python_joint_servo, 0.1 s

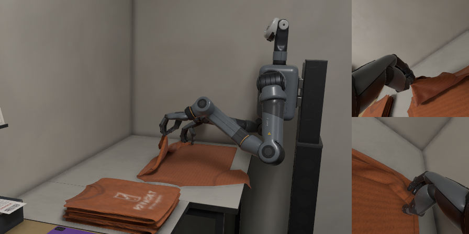R joints 5 13 -20 104 -10 -77 42, 549 -212 25, -3 0 -100, 95 -30 -3, 42, tips 17 18 124, 26 76 125, 6 76 125, -15 76 121. L joints -11 25 -12 136 -7 -66 33, 509 273 184, 38 5 -92, -91 -13 -39, 0, tips 16 -49 119, 24 -55 124, 6 -55 124, -13 -51 121. Torso joints 686. Base. Camera -27 1738 550, 32 -93 -18, -95 -33 3
right.servo_j([0.079, 0.226, -0.355, 1.819, -0.167, -1.347, 0.727])
right.gripper.move(0.042)
right.move_thumb(0.017, 0.018, 0.124)
right.move_index(0.026, 0.076, 0.125)
right.move_middle(0.006, 0.076, 0.125)
right.move_ring(-0.015, 0.076, 0.121)
left.servo_j([-0.199, 0.428, -0.203, 2.374, -0.123, -1.145, 0.574])
left.gripper.move(0.000)
left.move_thumb(0.016, -0.049, 0.119)
left.move_index(0.024, -0.055, 0.124)
left.move_middle(0.006, -0.055, 0.124)
left.move_ring(-0.013, -0.051, 0.121)
torso.move(0.686)
base.move(0.000, 0.000, 0.000)

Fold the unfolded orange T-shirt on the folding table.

right.servo_j([0.083, 0.223, -0.354, 1.814, -0.168, -1.352, 0.730])
right.move_thumb(0.017, 0.017, 0.124)
right.move_index(0.026, 0.075, 0.125)
right.move_middle(0.006, 0.075, 0.125)
right.move_ring(-0.015, 0.075, 0.121)
left.servo_j([-0.199, 0.428, -0.205, 2.372, -0.123, -1.147, 0.573])
left.move_thumb(0.021, -0.065, 0.110)
left.move_index(0.023, -0.040, 0.118)
left.move_middle(0.006, -0.048, 0.120)
